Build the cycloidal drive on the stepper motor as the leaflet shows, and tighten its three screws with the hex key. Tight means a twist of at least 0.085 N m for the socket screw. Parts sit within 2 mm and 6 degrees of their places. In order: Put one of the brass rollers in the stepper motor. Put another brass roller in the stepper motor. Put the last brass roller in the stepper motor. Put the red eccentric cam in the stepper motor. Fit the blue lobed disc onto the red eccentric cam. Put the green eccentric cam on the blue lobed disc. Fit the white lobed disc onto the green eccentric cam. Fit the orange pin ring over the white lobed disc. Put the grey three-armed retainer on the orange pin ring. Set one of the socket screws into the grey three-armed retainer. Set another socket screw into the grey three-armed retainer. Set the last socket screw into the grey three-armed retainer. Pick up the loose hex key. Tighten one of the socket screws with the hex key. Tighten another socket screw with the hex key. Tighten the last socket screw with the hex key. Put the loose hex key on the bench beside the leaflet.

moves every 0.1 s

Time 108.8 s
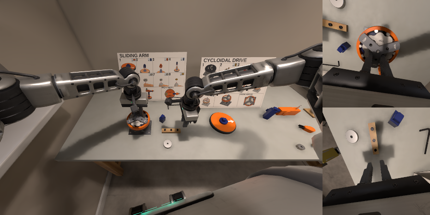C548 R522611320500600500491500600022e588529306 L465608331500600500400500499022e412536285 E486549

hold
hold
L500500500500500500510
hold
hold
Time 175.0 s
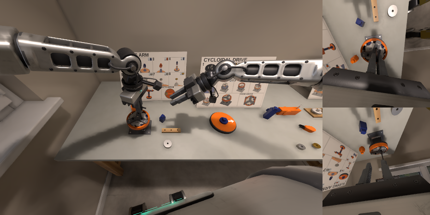C548 R505580329423564501499500400028e605527290 L470589323500600500455500411005e414512285 E486549

L500501500499555500500
L500501500500554499500
L500501500500554499500e498504500
L501501500500551500500
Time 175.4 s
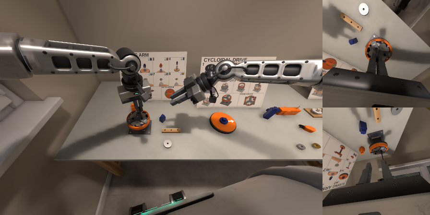C548 R505580329423564501499500400028e606527291 L470589323500600500404500471005e412515285 E486549

L501501500500532501500
L501501500500512500500
hold
hold
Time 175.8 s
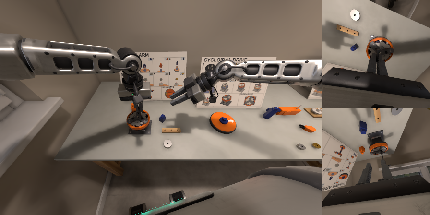C548 R505580329423564501499500400028e606527290 L470589323500600500401500489005e413515285 E486549

L501501500500491499500
L500500500500482499500
L500497500500485500500
L500493500500490500500
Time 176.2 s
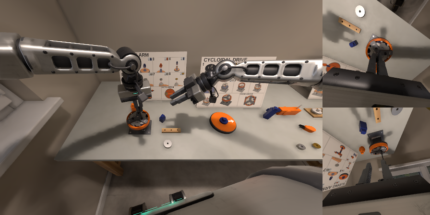C548 R505580329423564501499500400028e606527290 L470588323500600499404500471005e413515285 E486549

L499493500500483500500
L498496500500471500500
L497498500500460500500
L496498500500452500500e501491499
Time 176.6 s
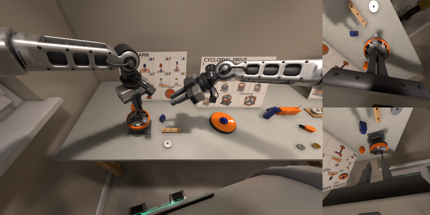C548 R505580329423564501499500400028e606527290 L469587323500600500429500430005e412513284 E486549

L496497500500449501500
L496497500500448501500
L496497500500448500500
L496497500500448500500
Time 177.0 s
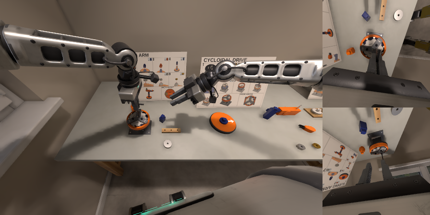C548 R505581329423564501499500400028e605527290 L468586323500600500499500400005e412509283 E486549

L496497500500448500500e501491498
L496497501500448500500e502488497
L496498500500448501500
L496498500500448501500
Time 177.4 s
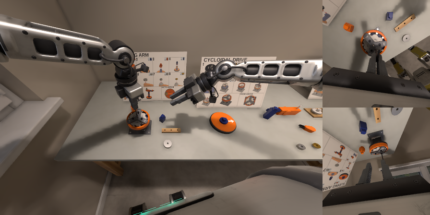C548 R505580329423564501499500400028e605527290 L466584323500600499570500429005e413505282 E486549

L497497500500448500500
L496497500500448500500
L496497500500448501500
L496497500500448501500e506486497
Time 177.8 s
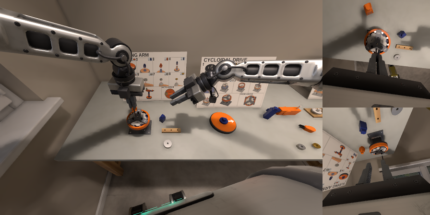C548 R505580329423564501499500400028e606527290 L464583323500600499600500500005e413501281 E486549

L496497500500448501500e506485496
L496498500501448500500e505487496
L496498500501448500500e506488496
L496497500500448500500e507487496
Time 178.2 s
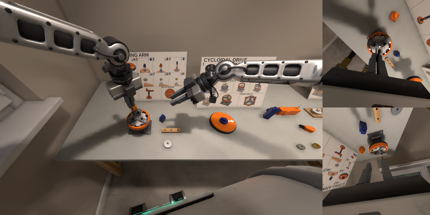C548 R505580329423564501499500400028e606527290 L463582324500600500577500564005e416495279 E486549

L497497500500448500500e503492497
L497497500500449500500e500496498
L496497500500450500500
L496497500500452501500
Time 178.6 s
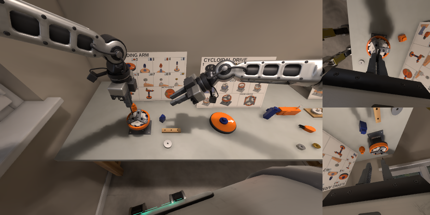C548 R505580329423564501499500400028e606527290 L461581323500600500502500600005e417491278 E486549

L497498500500463501500
L498499501500475500500
L499500500500487500500
L499500500500496500500
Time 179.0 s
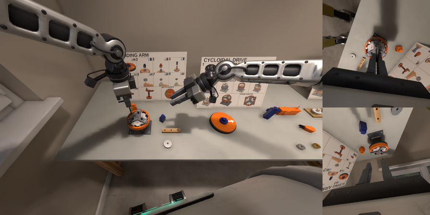C548 R505580329423564501499500400028e606527290 L460581324499600500470500595005e420489277 E486549

hold
hold
L501505500500500500500
L501510500500499500500
L500513500
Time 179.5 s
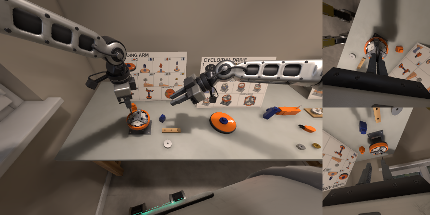C548 R505580329423564501499500400028e605527290 L460583324499600500469500595005e420490278 E486549

L499513499500499501500
L500509499
L500505500
L500503500
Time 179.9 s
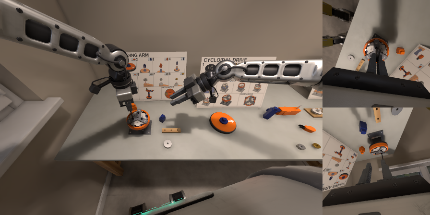C548 R505580329423564501499500400028e605527290 L460587323498600500468500595005e421491279 E486549

L500503500
L500503500
L500502500
L500502500
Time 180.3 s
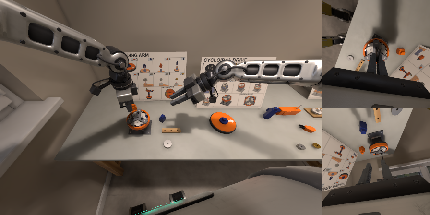C548 R505580329423564501499500400028e605527290 L460588323498600500468500595005e421492280 E486549

L500502500
L500502500
hold
hold
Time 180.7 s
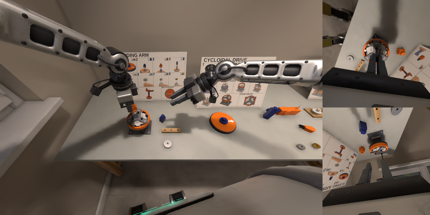C548 R505580329423564501499500400028e605527291 L460589323498600500468500595005e421492280 E486549

L500500500500522500500
L501500499500544500500e482515502
L500500500500552499500
L500500500500553499500
